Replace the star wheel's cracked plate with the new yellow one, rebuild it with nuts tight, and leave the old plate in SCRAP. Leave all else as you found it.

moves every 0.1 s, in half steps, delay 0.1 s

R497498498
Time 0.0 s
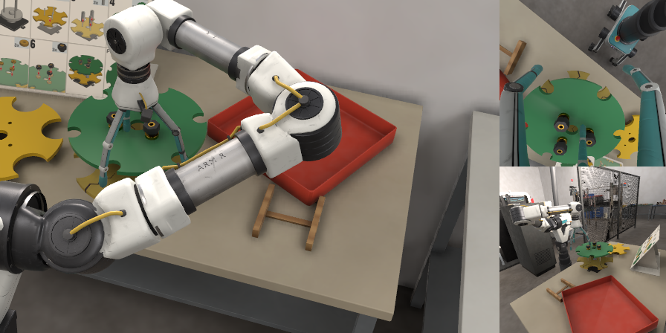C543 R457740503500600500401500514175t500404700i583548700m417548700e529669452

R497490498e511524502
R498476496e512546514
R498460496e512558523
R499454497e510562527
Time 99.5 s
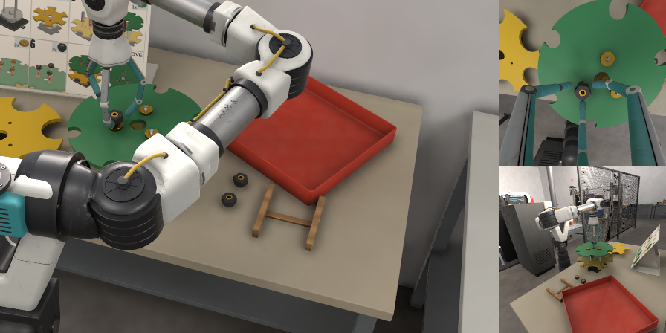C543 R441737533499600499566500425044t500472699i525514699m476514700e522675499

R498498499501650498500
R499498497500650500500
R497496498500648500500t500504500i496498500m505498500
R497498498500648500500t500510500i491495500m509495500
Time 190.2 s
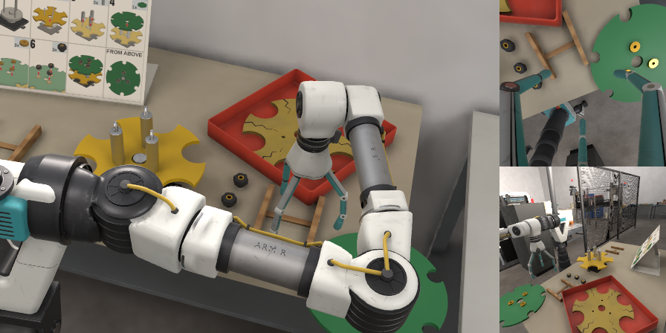C543 R542757479499600500534501406143t500422700i567539700m432539700e553698392

R599584443499514497500
R566576460e482506464
R535556477e489510479
R513532489501502498500e495506492
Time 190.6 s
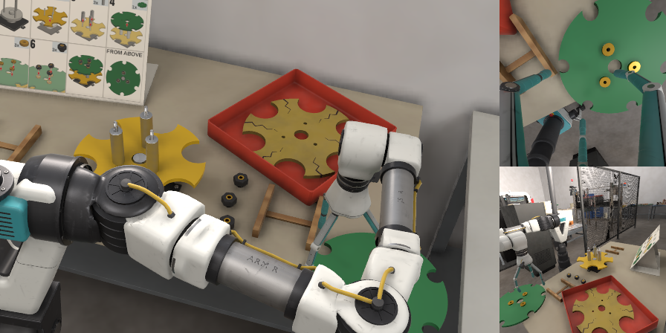C543 R559770469499600500526500404143t500422700i567539700m432539700e549699381

hold
hold
hold
hold
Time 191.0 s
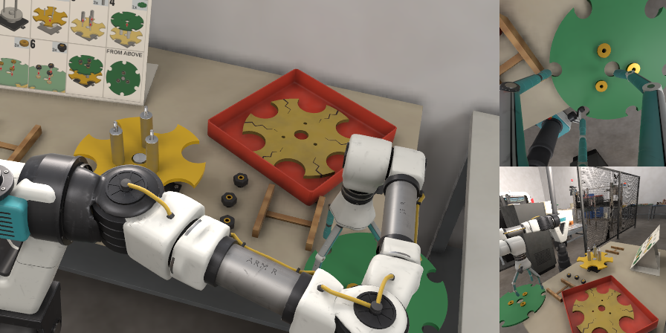C543 R561775468500600500525500403143t500422700i567539700m432539700e548700380

R498510499
R499524497
R499542497
R499552497500498500500
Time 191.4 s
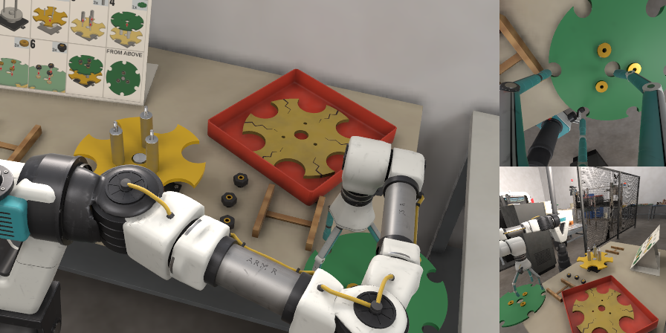C543 R561776468500600500525500403143t500422700i567539700m432539700e548699380

R499548497
R498538496t500502500i499499500m502499500e501508503
R497522498t500507500i494497500m507496500e500506500
Rt500511500i491495500m510495500e500504500
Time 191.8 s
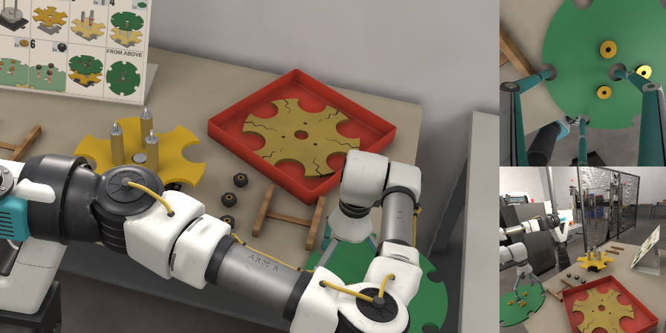C543 R562784468500600500526500403142t500423700i567539700m433539700e548699380

Rt500511500i491495500m510495500
Rt500511500i491494500m510494500
Rt500510500i490494500m509494500
Rt500501500i499499500m501499500
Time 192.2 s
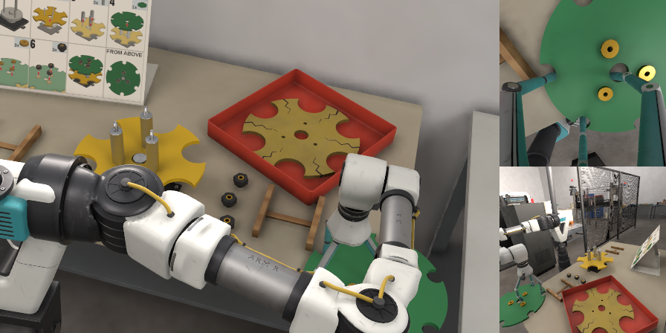C543 R562786468500600500526500403117t500436700i557533700m445532700e548700380

Rt500518499i477487499m523487499
Rt500536496i454473494m546473493
Rt500550492i438464485m562464484
hold
Ri438463485m561463484
R497494498499500497500t500546493
R497486498500500496500i439464486
R497470498
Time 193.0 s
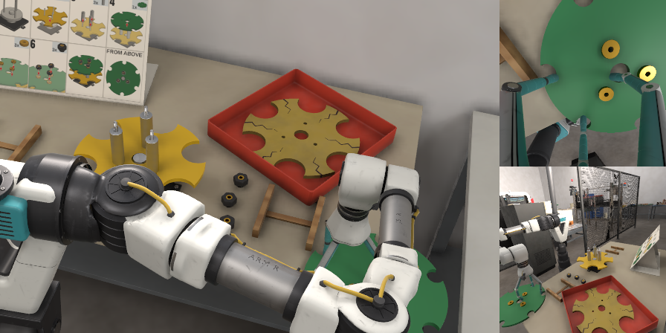C543 R561786468500600500526499404113t500440699i556533699m447533699e549700381

R497442498i438463485
R496410500499502497500e498502496
R480378509e503502507
R458364524
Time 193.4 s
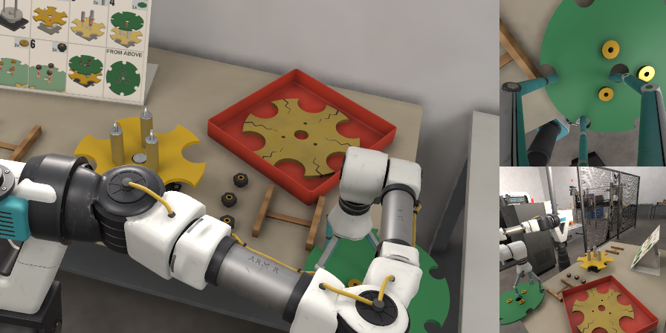C543 R562780468501600500526500403113t500440699i555534700m446532699e548699379

R430364540
R404376552
R384394561
R371410567
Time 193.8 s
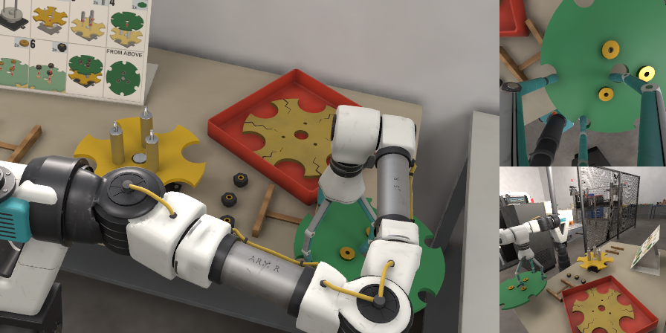C543 R553759473501600500526500403113t500440699i555534700m446532699e551698385

R364424572
R360434575
R356442577
R356448577e521470655
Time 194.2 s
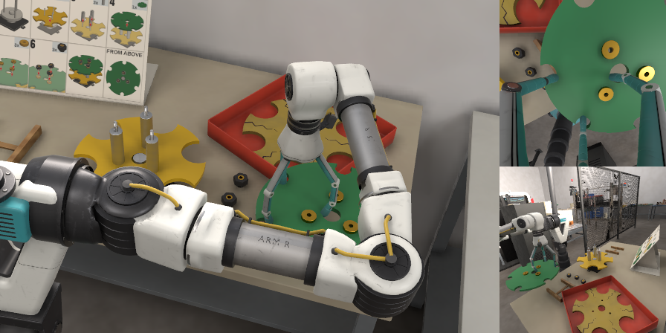C543 R532747485501600500526499403113t500440699i555534700m446532699e557695403

R353452578
R353456578
R352460579
R352464579
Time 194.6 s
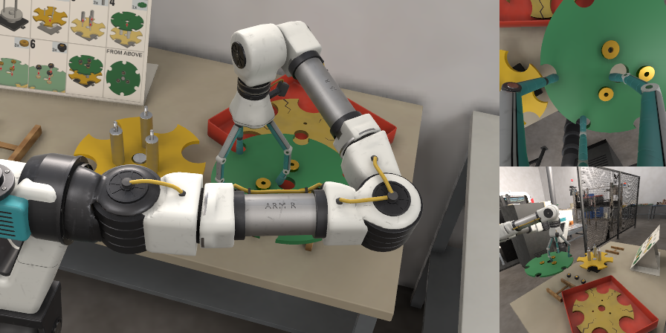C543 R509740498501600499526499403113t500440699i555534700m446532699e559690430

R352466579e452442669
R351468578e439436660
R352468579i440463485m562464484e427440652
R351472578e414456651
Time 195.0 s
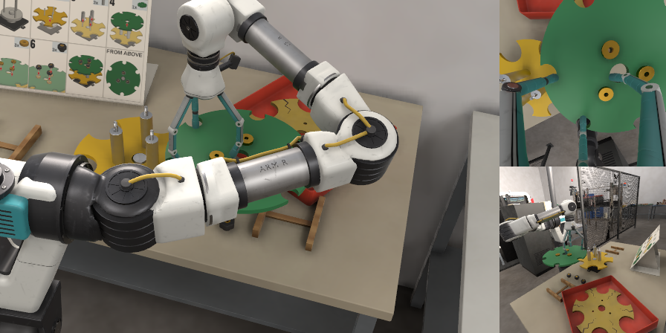C543 R486735512501600499526499403113t500440699i555534700m446532699e552683459

R352474579e401460646
R351478578e394466635
R351480578e386472625
R351486578e377474615
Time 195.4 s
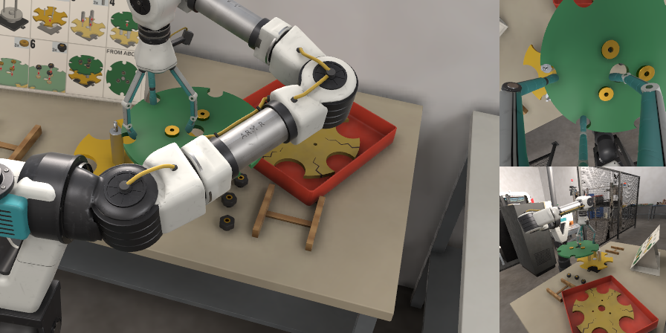C543 R462732525501600499526499403113t500440699i556533699m446533699e537676484

R361496573502502497500
R380510561
R412522545
R447530526
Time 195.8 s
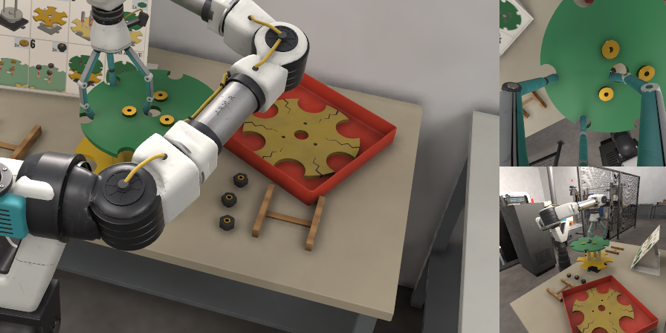C543 R437732538501600499525499403113t500440699i556533699m446533699e515673503

R475526511
R492514502
Ri440464486m561464484
hold
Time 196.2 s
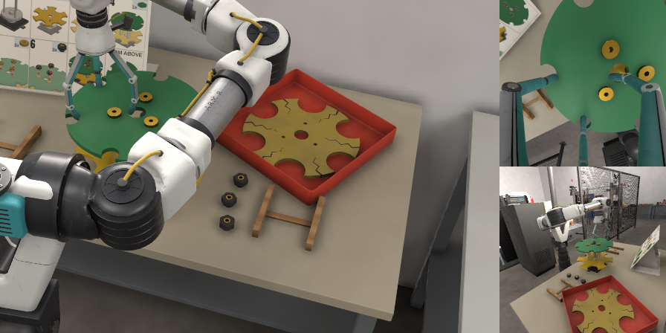C543 R433737541501600500525500403113t500440699i556533699m446533699e513675505

R497496498499500495500
R497494498
hold
R497494498499500495500
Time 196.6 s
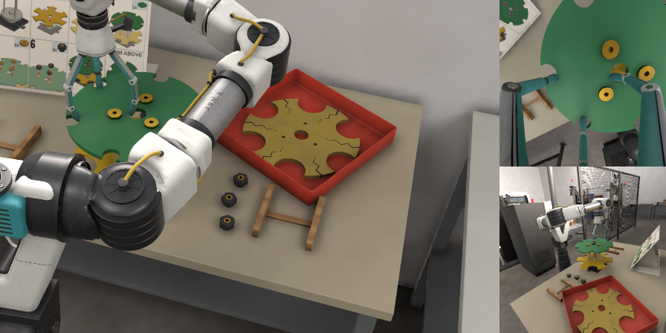C543 R433737541501600500525500403113t500440699i556534700m446533699e513675505

hold
R497498498499498495500
R497502498
R497504498
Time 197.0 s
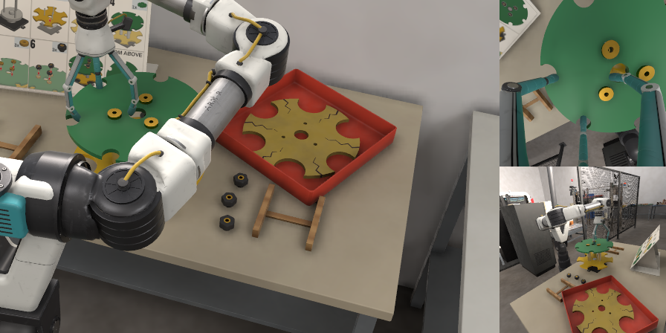C543 R433738541502600500525499403113t500440699i556534700m446533699e512675506

R497506498
R497508498i440465486m560465485
R498508496
R498508496
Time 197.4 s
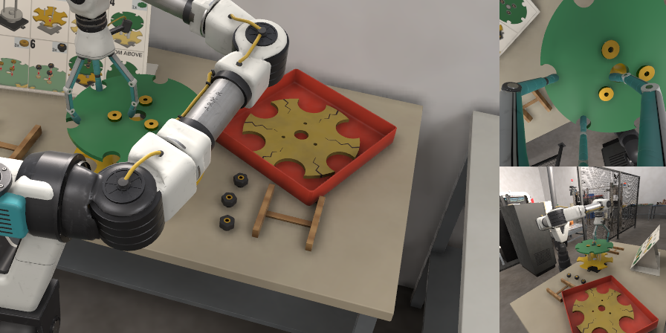C543 R433740541502600500526499403113t500440699i555534700m446533699e512676506

R498508496
R497508498
R497508498
R497506498
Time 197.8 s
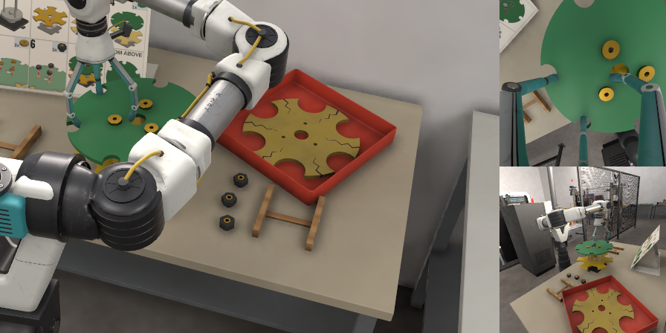C543 R433742541502600500526499403113t500440699i555534700m446533699e512677506

hold
hold
hold
R499494497
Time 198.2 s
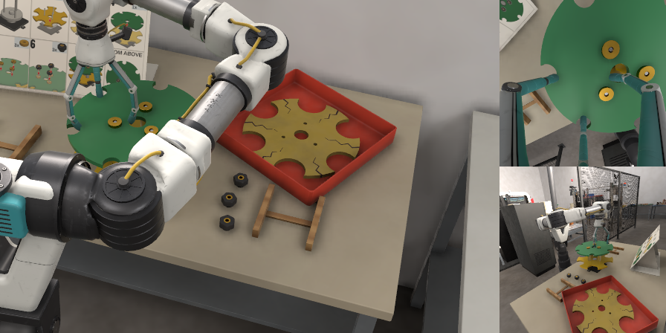C543 R433744541502600500526499403113t500440699i555534700m446533699e512678506

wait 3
R497500498
R497508498
R497510498
R498510496499500502500t500534497i454473493m546473492
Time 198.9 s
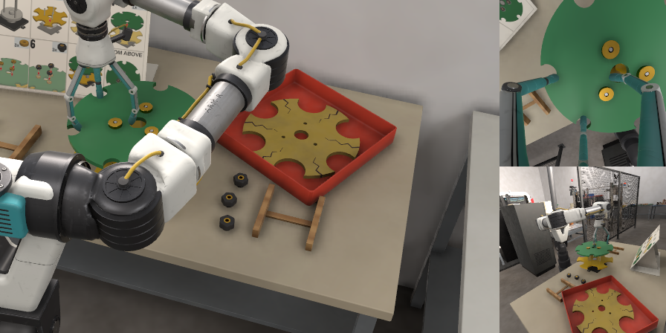C543 R433744541502600500526499403113t500440699i555534700m446533699e512679506

Rt500512500i484491500m516491500
Rt500499500i501500500m499500500
Rt500499500i501501500m499501500
R498498499t500499500i501501500m499501500
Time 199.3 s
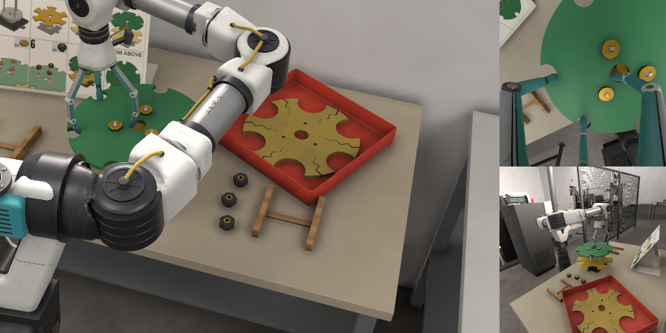C543 R433746541501600499526499403115t500438699i557534699m445534699e513680506

R498498499t500499500i501501500m499501500
Rt500494500i504502500m495502500
Rt500486500i509505500m489505500
Rt500489500i508503500m492503500
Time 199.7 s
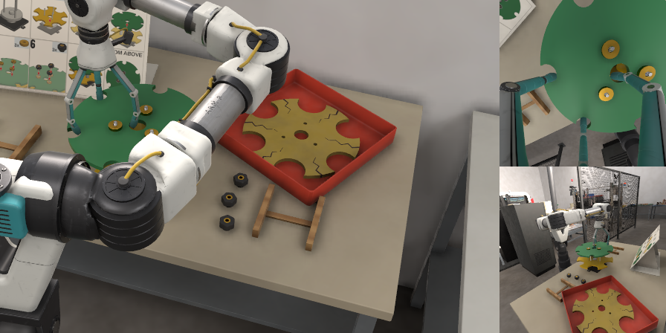C543 R433746541501600499526499403125t500433699i561537699m441536700e513680506

Rt500495501i503500500m497500500
Rt500501501i499498500
R497488498
R497472498
R501446498t500505500i495497500m505497500
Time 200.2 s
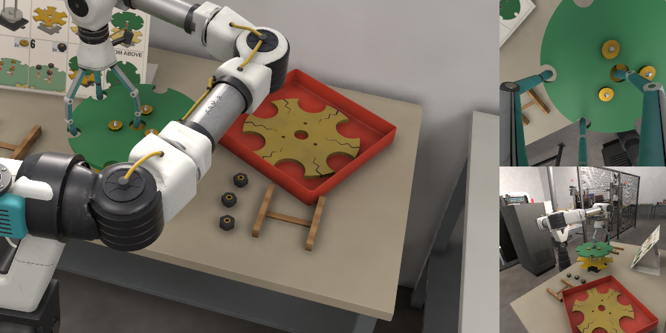C543 R433745541501600499526499403137t500425700i565538699m435537700e513679506

R509424496t500510500i491495500m510495500
R531416495t500511500i489494500m510494500
R564424494t500511500i489494500m510494500
R593444493t500511500i489494500m510494500
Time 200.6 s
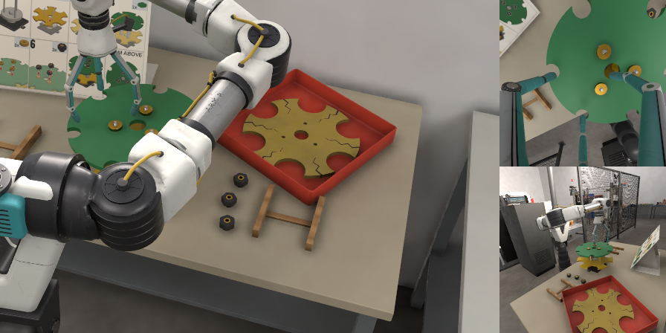C543 R435736541501600499526499403117t500435700i557533699m444532699e514675505

R614464489t500511500i489494500m510494500
R623482490t500511500i490494500m511494500
R627494487t500512500i490494500m510494500e586510423
R627502487501500498500t500512500i490494500m510494500e581510420
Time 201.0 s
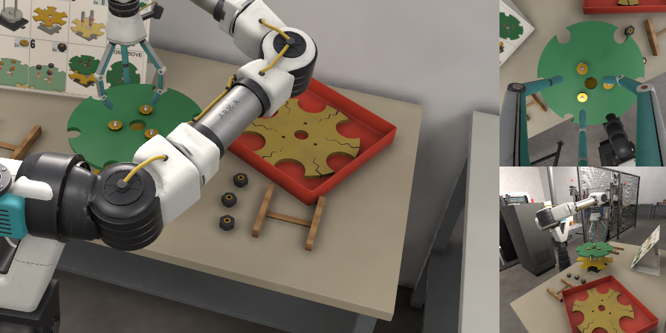C543 R451729540501600499526499403087t500449700i543525699m457525699e525674496

R628506488t500512500i490494500m510494500
R627510487t500512500i490494500m510494500
R626516489t500502500i498499500m502499500
R626520489500500500500t500513497i484491496m516491496
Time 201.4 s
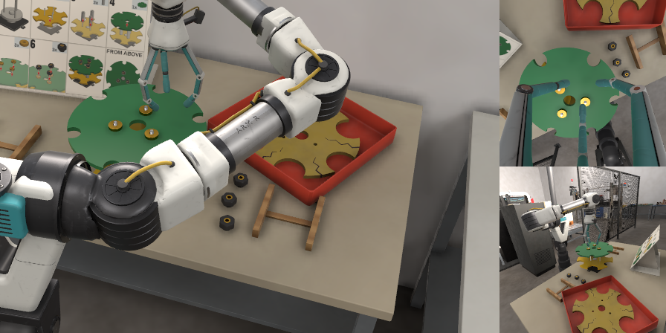C543 R472730538501600500526500403057t500466700i530518699m470517700e538676483

R626524489t500503500i498499500m502499500
R621534489t500501500m501500500
R616548490t500498501i504502502m497502502
R601568491
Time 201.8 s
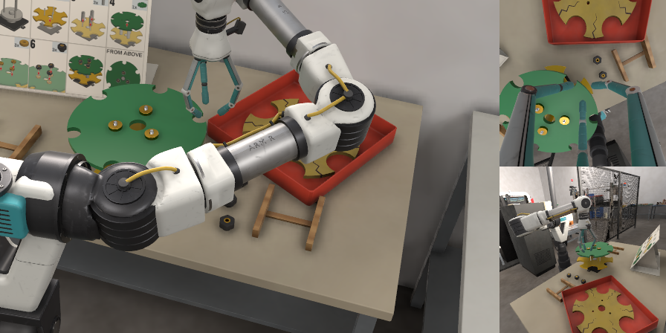C543 R493734537500600500526500403045t500471699i525514699m475514699e547681470

R584586492
R562604493
R538616495
R521622496e511534478
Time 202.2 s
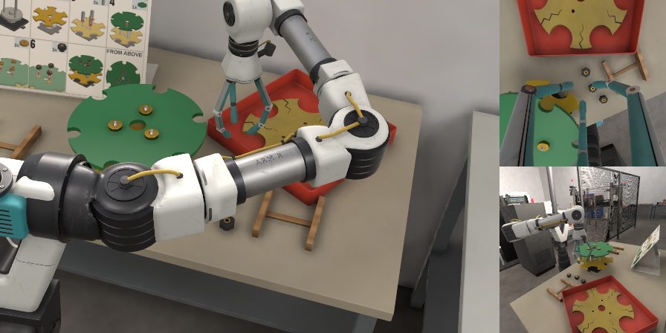C543 R508747536500600500526500403044t500472699i525514699m476514700e552687460

R508624498
R502612497
R499590497
R498562496
